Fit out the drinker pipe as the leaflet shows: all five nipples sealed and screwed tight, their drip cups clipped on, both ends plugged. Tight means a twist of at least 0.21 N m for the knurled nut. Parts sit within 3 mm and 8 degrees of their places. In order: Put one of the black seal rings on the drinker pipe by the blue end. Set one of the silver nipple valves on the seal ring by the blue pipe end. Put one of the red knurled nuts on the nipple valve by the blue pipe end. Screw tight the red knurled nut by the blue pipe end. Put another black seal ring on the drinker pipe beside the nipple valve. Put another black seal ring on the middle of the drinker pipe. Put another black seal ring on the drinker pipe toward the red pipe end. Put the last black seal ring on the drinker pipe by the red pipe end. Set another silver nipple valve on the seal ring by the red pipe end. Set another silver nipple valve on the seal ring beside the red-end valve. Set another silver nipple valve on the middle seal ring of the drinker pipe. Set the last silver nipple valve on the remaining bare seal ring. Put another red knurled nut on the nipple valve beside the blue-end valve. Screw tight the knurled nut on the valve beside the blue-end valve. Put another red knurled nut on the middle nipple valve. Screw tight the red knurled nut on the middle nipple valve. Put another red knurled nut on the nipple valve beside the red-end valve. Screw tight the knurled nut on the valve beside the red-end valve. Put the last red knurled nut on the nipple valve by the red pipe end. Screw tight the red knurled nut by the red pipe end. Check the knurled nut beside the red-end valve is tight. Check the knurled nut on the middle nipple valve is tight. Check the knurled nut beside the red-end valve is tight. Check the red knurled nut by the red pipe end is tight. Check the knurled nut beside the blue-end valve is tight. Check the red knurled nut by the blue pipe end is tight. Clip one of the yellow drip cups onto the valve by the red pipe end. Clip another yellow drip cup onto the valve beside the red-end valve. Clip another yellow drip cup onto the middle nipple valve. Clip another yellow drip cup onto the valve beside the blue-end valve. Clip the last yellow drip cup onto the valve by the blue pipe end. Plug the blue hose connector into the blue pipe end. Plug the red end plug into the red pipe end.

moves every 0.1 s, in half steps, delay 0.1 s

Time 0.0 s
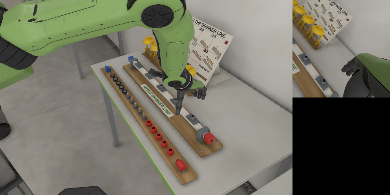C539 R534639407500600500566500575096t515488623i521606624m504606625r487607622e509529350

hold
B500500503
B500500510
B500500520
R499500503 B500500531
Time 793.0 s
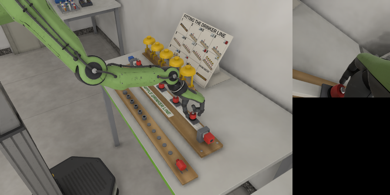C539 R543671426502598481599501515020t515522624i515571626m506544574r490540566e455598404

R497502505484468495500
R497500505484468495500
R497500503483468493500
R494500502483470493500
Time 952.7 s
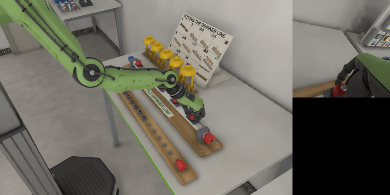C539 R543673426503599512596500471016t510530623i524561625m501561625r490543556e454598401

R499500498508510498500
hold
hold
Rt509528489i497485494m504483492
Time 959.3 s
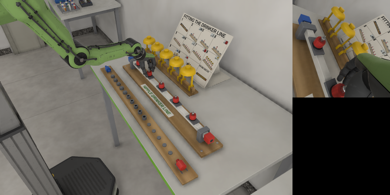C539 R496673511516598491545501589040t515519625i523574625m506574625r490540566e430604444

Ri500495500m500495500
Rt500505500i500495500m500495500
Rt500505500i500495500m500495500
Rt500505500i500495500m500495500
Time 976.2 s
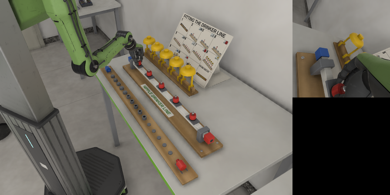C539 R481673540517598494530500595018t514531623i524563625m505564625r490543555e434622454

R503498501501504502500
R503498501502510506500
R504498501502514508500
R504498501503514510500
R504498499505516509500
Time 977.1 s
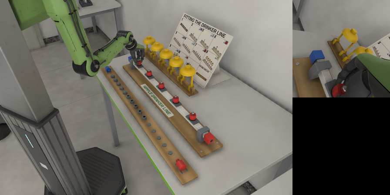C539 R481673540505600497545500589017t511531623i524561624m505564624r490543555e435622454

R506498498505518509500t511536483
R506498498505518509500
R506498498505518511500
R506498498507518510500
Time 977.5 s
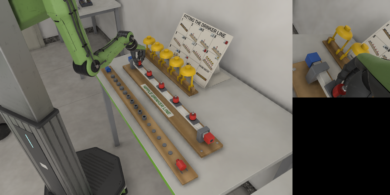C539 R481673540499600501555500583017t509531623i524561624m505564624r490543555e436622454

R506498498507518508500t514536482i496483493m500481491
R506498498507516508500
R504500499507516508500
R503498497506514506500t516537482
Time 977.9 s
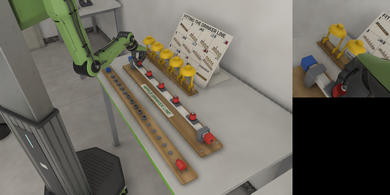C539 R481673540493600506564500576017t508531623i524561624m507564624r490543555e437622453

R503498497504510505500
hold
R502500499501504502500t518537482
hold
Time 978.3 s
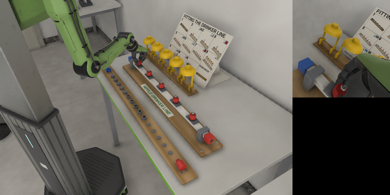C539 R481673540490599509569500572017t508531623i523561624m507564624r490543555e437622452

hold
Rt515528489i498486495m498485494
Rt506510498i499495499m499495499
Rt500499500i500501500m500501500
Rt500498500i499502500m501502500
Rt501497500i500503500m501503500
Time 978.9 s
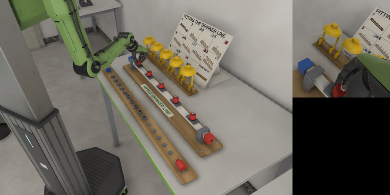C539 R481672540489599510570500572019t507529623i524562625m507565625r490543555e437622452

Rt501497500i500504500m500504500
Rt505489500i500512500m499510500r500498504
Rt505491501i500510500m499507500r500499505
Rt505494501r500500506
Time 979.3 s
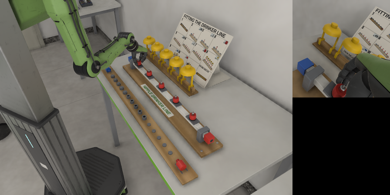C539 R481673540489599510570501571031t509524623i524569625m507571625r490542556e437622452

Rr500499506
hold
Rt501500500r500499503
hold
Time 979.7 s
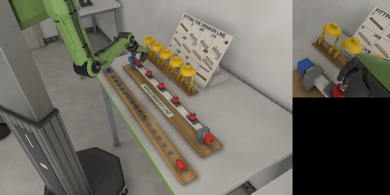C539 R481673540489599510570501571042t514518624i524575625m507575625r490541564e437622452

Rr500500501
hold
R500496500i500501500m499501500
R500482500
R500468500
R500452500
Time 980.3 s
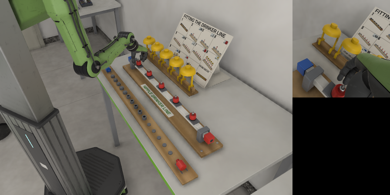C539 R481671540489599510570501571043t514518624i524576625m506576625r490540566e437622452

R500442500
R505430496499502498500
R514426491497504499500
R538440480496514499500
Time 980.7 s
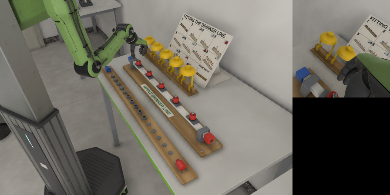C539 R482660540490599510571500571043t514518624i524576625m506576625r490540566e438622452

R560464469494522500500
R574484461494528500500
R577496459496530499500
R579500457495530497500
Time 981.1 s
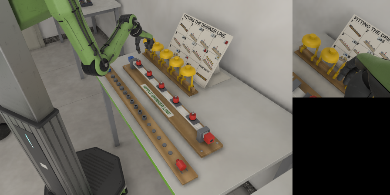C539 R492651534492599507580502561043t514518624i524576625m506576625r490540566e448620450

R581500456493530498500
R581500456493530498500
R581500456495530497500
R580500452495532497500
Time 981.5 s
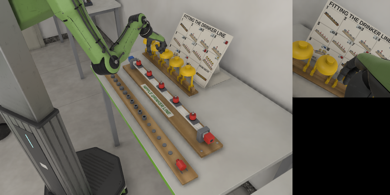C539 R508651525494600505591503542043t514518624i524576625m506576625r490540566e459616446

R580498452495532497500
R578496455495532497500
R577496457495532497500
R574496456497532497500
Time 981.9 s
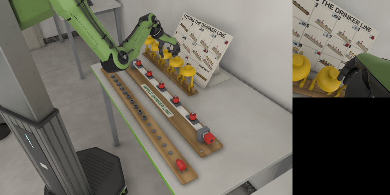C539 R524651516497600503598503520043t514518624i524576625m506576625r490540566e469612444

R572496457497530497500
R569500458497528497500
R560504465497526499500
R550514472497516499500
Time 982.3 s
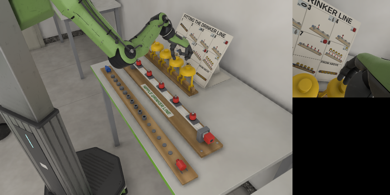C539 R539651508499600501600501499043t514518624i524576625m506576625r490540566e476607444

R535524479499506498500
R521526485
R508524491500496500500
R501520497500494500500
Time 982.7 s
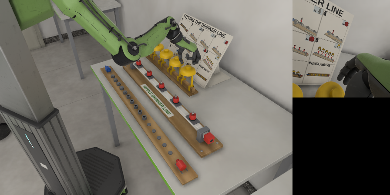C539 R547655503499600500600501491043t514518624i524576625m506576625r490540566e479605444

R499516498500494500500
R500510500
R500504500
hold
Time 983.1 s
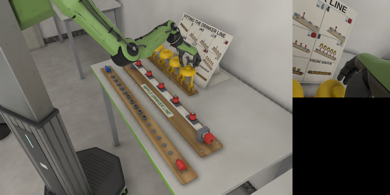C539 R547659503499600500600501495043t514518624i524576625m506576625r490540566e478606444

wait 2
R499502498500498500500
R497506499
R497508499500498500500
R497510499500498500500
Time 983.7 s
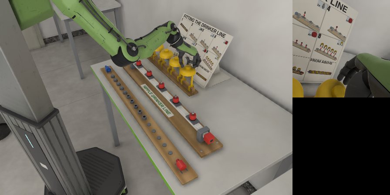C539 R547659503500600500600500495043t514518624i524576625m506576625r490540566e478606444

R498506501500498500500
hold
hold
Rm501501501
hold
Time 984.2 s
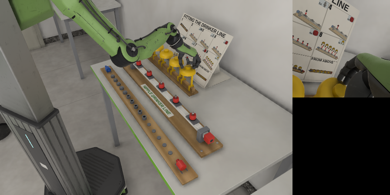C539 R546661503500600500600500497043t514518624i524576625m506576625r490540566e478606444

R498502501
hold
hold
Rt501504500i500496500m500495500
hold
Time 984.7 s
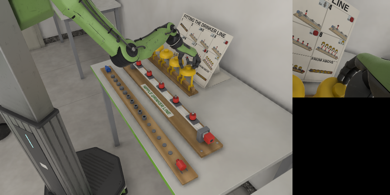C539 R546661503500600500600500497044t514518624i524576625m507577625r490540566e478606444

Rt500504501i500496501m500495500
Rt500504500i500496500m500495500
Rt500504500i500496500m500495500
Rt500505500i500495500m500495500
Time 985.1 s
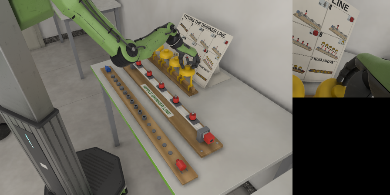C539 R546661503500600500600500497034t515522625i524571625m507571625r490540566e478606444

Ri500496500m500495500
Rt500505500i500495500m500495500
Rt500506500i500495500m500495500
Rt500506500i500495500m499500500
